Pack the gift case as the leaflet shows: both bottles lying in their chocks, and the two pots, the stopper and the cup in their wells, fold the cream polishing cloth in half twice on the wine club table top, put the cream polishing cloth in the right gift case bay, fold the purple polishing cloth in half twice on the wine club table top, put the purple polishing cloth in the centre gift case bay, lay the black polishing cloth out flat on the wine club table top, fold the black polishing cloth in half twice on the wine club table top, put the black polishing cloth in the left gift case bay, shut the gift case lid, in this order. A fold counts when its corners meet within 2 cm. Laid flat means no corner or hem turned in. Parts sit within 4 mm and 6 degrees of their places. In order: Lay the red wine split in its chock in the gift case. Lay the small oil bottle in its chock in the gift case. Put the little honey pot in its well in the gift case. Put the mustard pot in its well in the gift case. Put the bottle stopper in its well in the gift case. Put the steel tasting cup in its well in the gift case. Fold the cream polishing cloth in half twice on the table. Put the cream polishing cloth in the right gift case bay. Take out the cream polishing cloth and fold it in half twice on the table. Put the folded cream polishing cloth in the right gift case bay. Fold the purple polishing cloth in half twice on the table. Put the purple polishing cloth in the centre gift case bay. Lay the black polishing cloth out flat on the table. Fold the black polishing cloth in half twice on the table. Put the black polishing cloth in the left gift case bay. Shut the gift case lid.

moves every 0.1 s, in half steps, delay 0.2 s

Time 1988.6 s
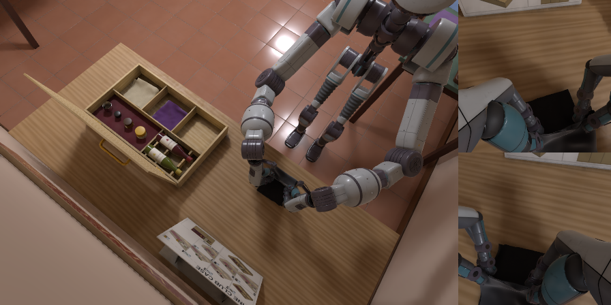C566 R572827362570568523455566439000t519546654i531562655m506562654e573799475 L593826347501568573545435561000t521453654i530436655m506439655e709785370

R492514489507502495500 L491512487507500493500
R491512487507502495500 L489514488507500493500
R491512487507500495500 L488514486507500495500
R491514487507500495500e497474478 L491514487505500497500
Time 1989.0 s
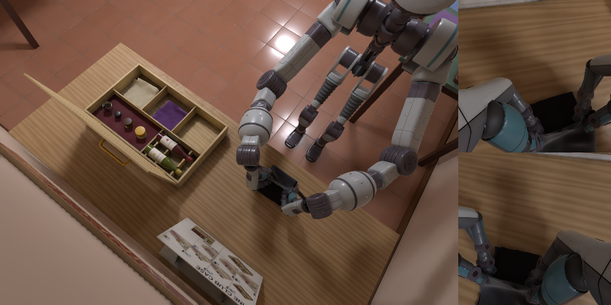C566 R570829360573564526458571443000t519546654i531562655m506562654e574796469 L591829344504564577542429557000t521453654i530436655m506439655e702783371

R494514487508500497500e495470479 L494514487505500497500
R492514489506500498500e495470479 L492514489505500494500
R493512490505500497500e498472480 L490514490505500494500
R491510494503500498500 L493510490505500497500
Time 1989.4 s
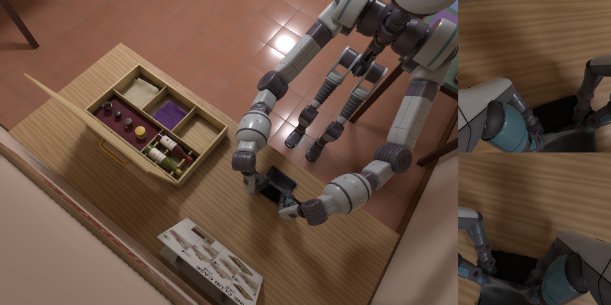C566 R568832357575560529461575447000t519546654i531562655m506562654e574790464 L590832341506560580540425553000t521453654i530436655m506439655e695780372

R494508495503500498500 L497508495
hold
hold
hold
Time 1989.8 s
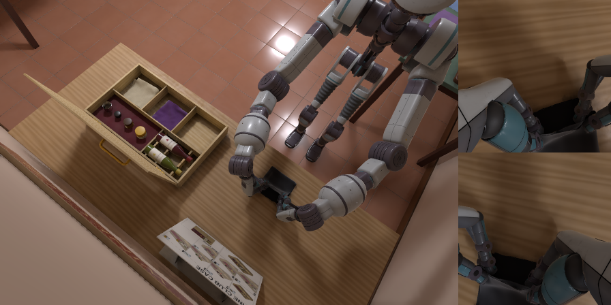C566 R567834356576557531463578449000t519546654i531562655m506562654e574786460 L588834340508557582538422550000t521453654i530436655m506439655e689777373

hold
R498502497t504521493i498488495m501496498 L495504496t502479493i499512495m500505497
R495502493t505532487i498481491m501492496 L494506492t504468487i498520491m501509495
R494502492t507541481i498474488m501489494 L493506490t505459481i498526488m501512493
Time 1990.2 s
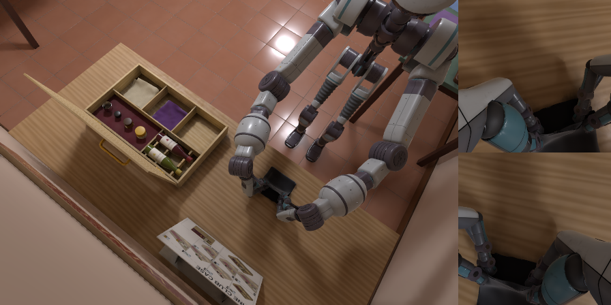C566 R567834355576557531463578450000t519546654i531562655m506562654e574785460 L588834340508557582538423551000t521453654i530436655m506439655e689777373

R495500493 L496504491i497522490
R499498498t506530487i499482492m501494496 L498500497t503469487i496515493m500506496
R502494503t504517495i500494497m501499499 L503496500t502483494i498508496m500501498
R502494506t503502499i500505500m501506501 L505494504t501498499i499497499m500493500
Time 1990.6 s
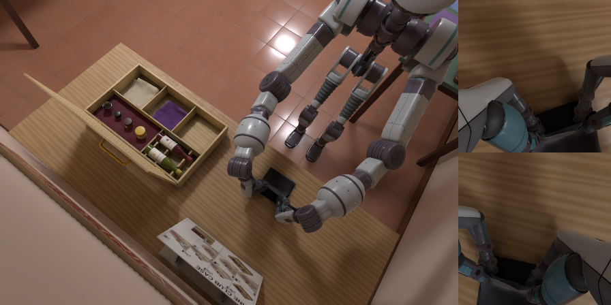C566 R566835354576557531463578450000t518547654i530562655m505562654e574784458 L587835338508557582538422551000t520452654i531437655m506440654e686775374

R501494504t503496499i501509499m500510501 L504492502t501504499i499490500m500489500
R500496500t503491499i500517500m500514500 Lt502510499i500488499m500485500
Rt502488499i500515498m500512500 Lt502514499i500487498m500485500
Rt500493500i500507500m500506500 Lt500508500i500494499m500493500
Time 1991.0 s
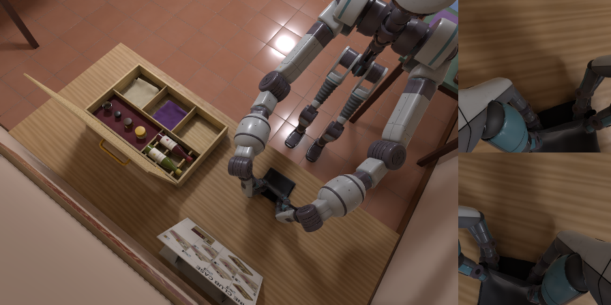C566 R566833355576557531463578450000t520548653i530567655m506567654e574784459 L587834339508557582538423551000t520451653i530432655m506434654e687776374

Ri500499500 Li500499501
Lt499499501i500502501m500502501
hold
R496498498t500501500 L499500496
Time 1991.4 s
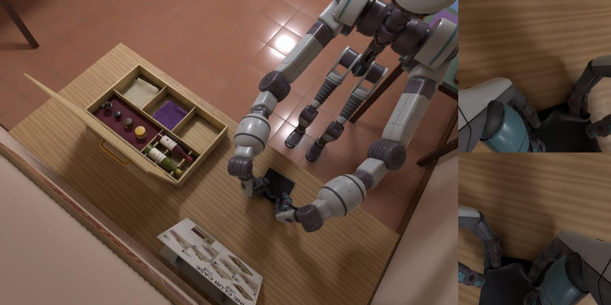C566 R566833355576557531463578450021t521538653i530579654m506578654e574784459 L587834338508557582538423551021t521463653i530421654m506421654e687776374

R492498496 L496500491
R489498491 L495498486
R485498489 L496498483
R481496487 L493498480
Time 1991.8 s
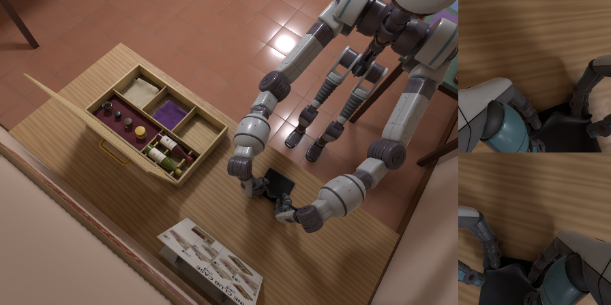C566 R566833354576557531463578450019t521538653i530577654m506578654e574783458 L587834338508557582538423551019t521461653i530423655m506423655e686775374

R481496487 L492496479
R482498488 L492496479
R482494488 L493492480499500498500
R485488489 L494486482
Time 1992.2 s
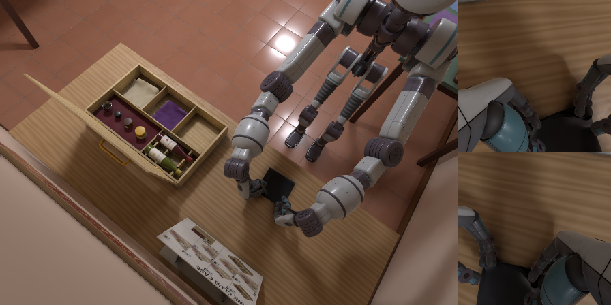C566 R562832352576556531463578450019t521539653i530577654m506578654e575778454 L586833334507557582538422550019t521461653i530423655m506423655e680770375

R489482491 L497482485
R494476495 L499476491
R496468498 L499470496
R500466500 L500464500
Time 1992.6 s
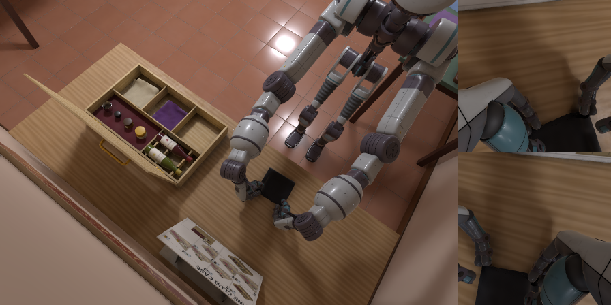C566 R559830350576556531463578450019t521539653i530577654m506578654e576771449 L585831330508557582537422550019t521461653i530423655m506423655e673763376

R502468503 L502466503
R502480503 L502480503
R501492502
hold
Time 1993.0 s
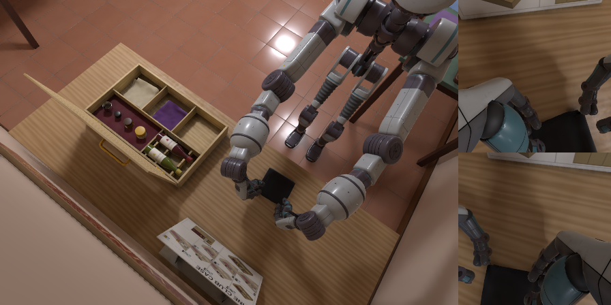C566 R559824349576557531463578449019t521539653i530577654m506578654e574771450 L585824330508558581537423551019t521461653i530423655m506423655e676763374

hold
R504500502496498505500t500499500i500501500m500501500 L507496500495500503500t500501500i500499500m500498500e536514485
R511500505493496510500t500497500i500503500m500502500 L517492500490500507500
R516502508490494517500 L532490500486500512500t500503500i500497500m500497500
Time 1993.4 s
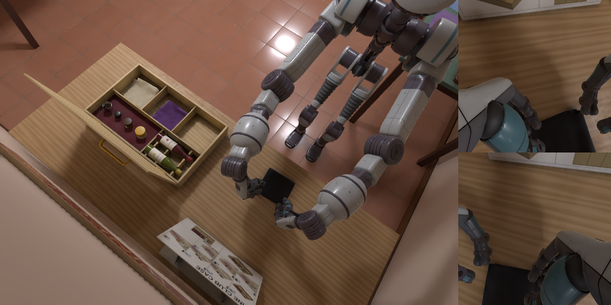C566 R559823350576557531463578450019t521539653i530577654m506578654e574771451 L585824330508557582537422551019t521461653i530423655m506423655e677763374

R520500508488492518500m500502500 L534486500483500514500t500501500i500499500m500499500
R520500508487492519500t500497500i500502500m500503500 L537484501482500516500t500504500i500496500m500496500
R521502509487492519500i500502500 L533484501480500517500t500501500i500499500m500499500
R520504511487492519500t500496500i500503500m500503500e484534543 L534486500482500516500t500504500i500496500m500496500
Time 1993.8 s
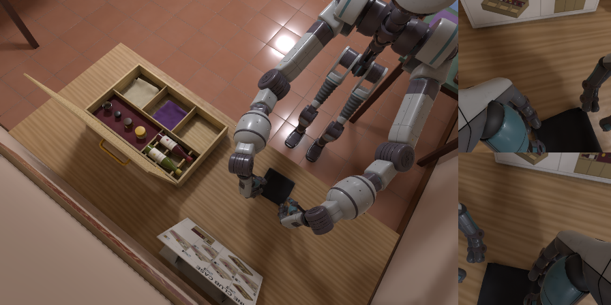C566 R561823351568567530457570443024t521536653i530580654m506580654e572779458 L590822330504566575542431558023t521463653i530420655m506420655e694771369

R520502508487492519500t500498500 L534484500483500517500t501501500i500499500m500500499
R520500508487492519500t500497500i500504500m500503500 L534486500483500517500t501504500i500496500m500496500
R523502508487492519500i500502500 L534486500482498516500t500501500i500499500m500499500
R523504508488492521500t500496500i500504500m500504500 L536486502482498516500t500504500i500496500m500496500
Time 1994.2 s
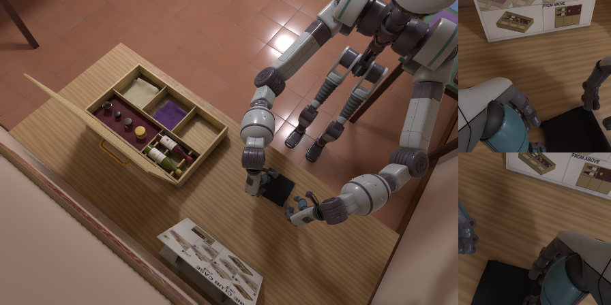C566 R565824352556579527451557434030t521533653i530583654m506583654e569787467 L596819329496576565550445567029t521466653i530417655m506417655e712778366

R523506508488492521500t500498500i500501500m500502500 L534486503482500516500t500501500i500499500m500499500
R522506507487492519500t500496500i500504500m500504500 L532488504482500516500t500505500i500496500m500496500e572510501
R523508505488492518500t501498500i500502500m500502500 L531488505483500514500t500501500i500499500m500499500
R523510505490494517500t501496500i500504500m500504500 L530488508483500514500t500504500i500496500m500496500
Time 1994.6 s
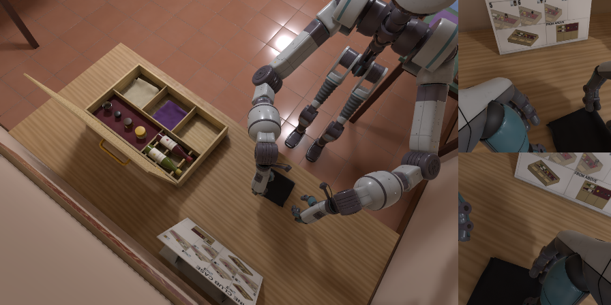C566 R569825354541588522447543427037t521530653i530587654m506587654e567792473 L603816329487584553554461574035t521469653i530414655m506414654e728782366

R524512503490496517500t500498500i500502500m500502500 L526490513482500516500t500501500i500499500m500499500
R526512501490498517500t500496500i500503500m500503500 L525490514480500514500t500504500i500496500m500496500
R526508501488496518500t500498500 L523490515480500514500t500501500i500499500m500499500
R525510504490496517500t500496500i500503500m500503500 L523492515482500516500t500504500i500496500m500496500
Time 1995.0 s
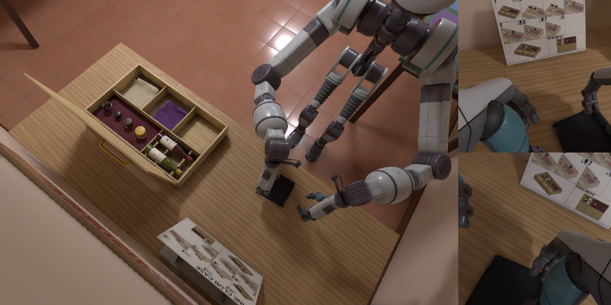C566 R573827354529595516446529421043t521526653i530590654m506590654e567796479 L608814330478588542558477579041t521472653i530411655m506411655e742785367

R522514504490496517500t500498500m500502500 L526492516482500516500t500501500i500499500m500499500
R523514501490496517500t500496500i500503500m500503500 L526490516483500514500t500505500i500496500m500496500
R526514501490496517500t500498500i500501500 L526488516483500514500t500501500i500499500m500499500
R527514503490496517500t500497500i500503500m500503500 L526492516480502514500t500505500i500497500m500496500
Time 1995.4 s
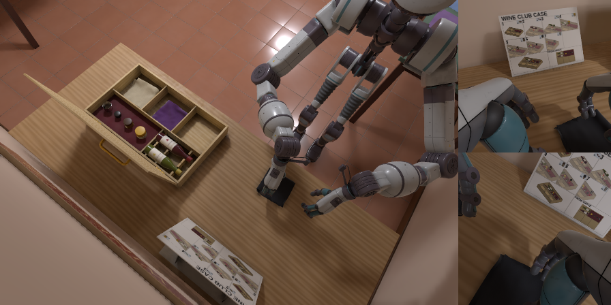C566 R578830355516598509445516418050t521523653i530593654m506593654e568800483 L613812333468591529559495581046t521475653i530408655m506408655e755787370

R524512503489498515500i500502500 L523492515480502514500t500501500i500499500m500499500
R518508502491498511500t500497500i500503500m500502500 L516494513486500512500t500504500i500496500m500496500
R514508502494498509500 L510496507491500509500t501507500i500494500m500494500
L503498505t501509500i500492500m500492500
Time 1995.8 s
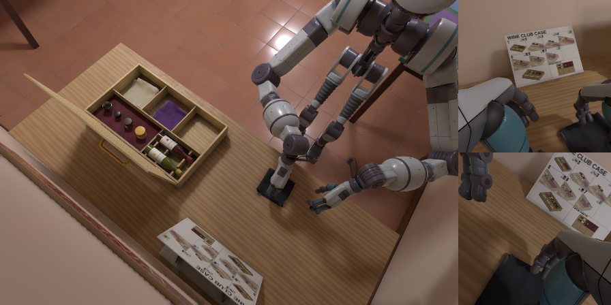C566 R582832355504600501446503416055t521520653i530596654m506596654e569803486 L618810335460590516559512580053t521478653i530406655m506405655e766789374

hold
hold
hold
R500502500
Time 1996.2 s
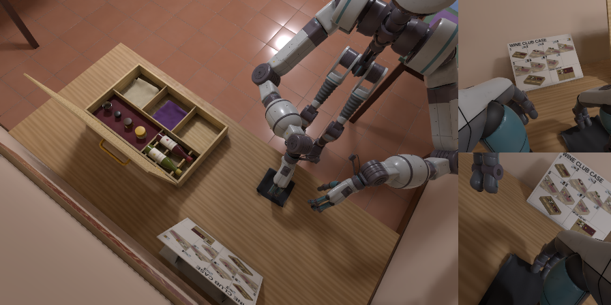C566 R584833355500600499446499416058t521519653i530597654m506597654e569805487 L619809336456589513558518579068t522486653i530398655m506398655e769790376

R500514500
R498528501
R498534501
R498532501
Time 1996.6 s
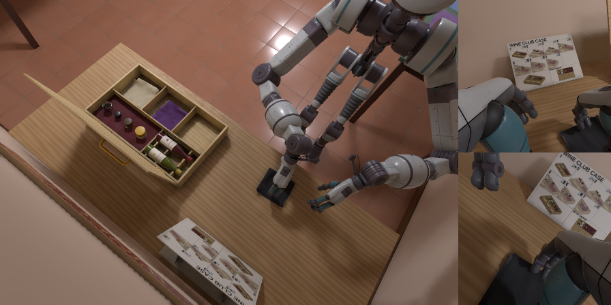C566 R584835355500600499446499416058t521519653i530597654m506597654e569805487 L619809336456589513558517579070t522487653i530397655m506397655e769790376

R500522500
R501512502
Rt501501501
R500506500
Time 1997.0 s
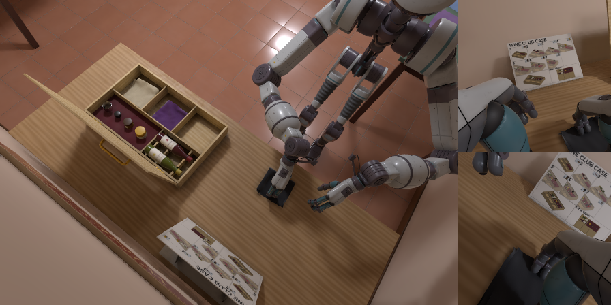C566 R583840355500600499446499416059t521518653i530597654m506597654e571807489 L619809336456589513559517579070t522487653i530397655m506397655e769790376

hold
R500506500i499499500
Rt501500500
R500504500
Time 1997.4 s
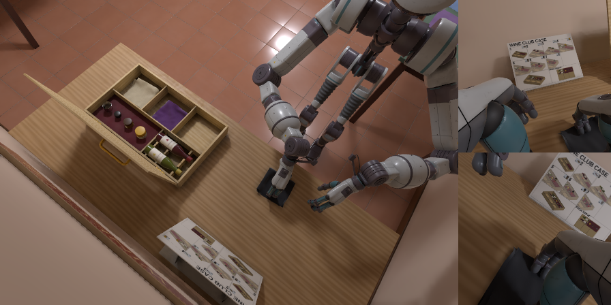C566 R583840355500600499446499416058t521519653i530597654m506597654e571807489 L619809337456589513559517579070t522487653i530397655m506397655e769790376

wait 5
R500506500502498499500
R502506499502492499500i501501500
R504506499500486500500
R506506498501482502500
R508506497500480500500i500500501m501501501
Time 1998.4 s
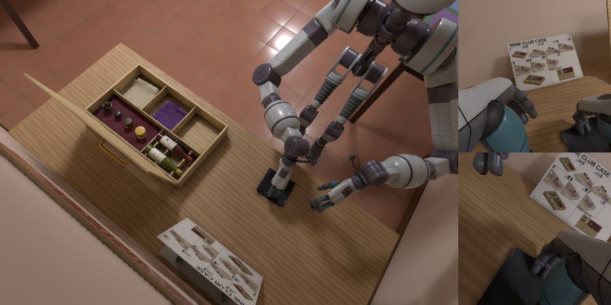C566 R584840355501600500448500414058t521519653i529597654m506597654e570807489 L619809336456589513558517579070t522487653i530397655m506397655e769790376

R508506497500476500500
R507506500500474500500t501499500
R507506500500474500500
R510506500502474499500t500499500
